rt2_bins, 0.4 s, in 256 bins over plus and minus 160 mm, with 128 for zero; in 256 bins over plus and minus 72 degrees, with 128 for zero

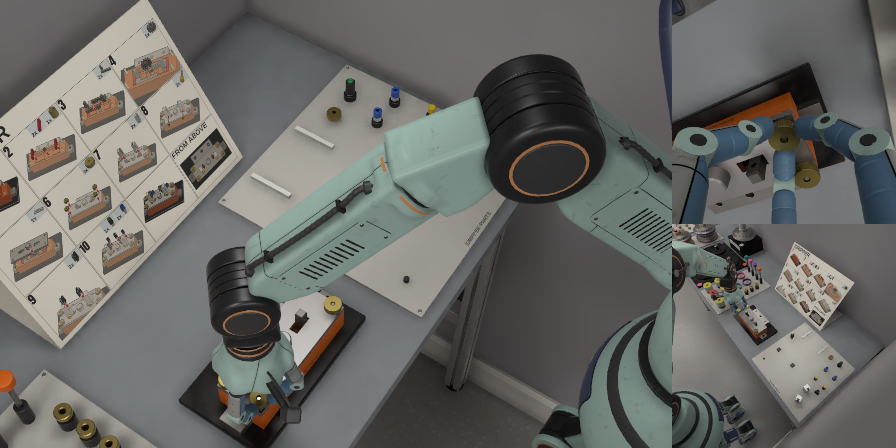R 408 337 76, 0 0 -100, 81 59 0, 19, tips 0 -17 147, 16 9 146, -15 9 146. Base. Camera 47 704 1153, 32 -49 -81, -83 -56 0

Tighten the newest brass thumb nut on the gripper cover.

0 128 127 128 128 129 43 247 128 128 128 128 128 128 128 128 128 128 128 128
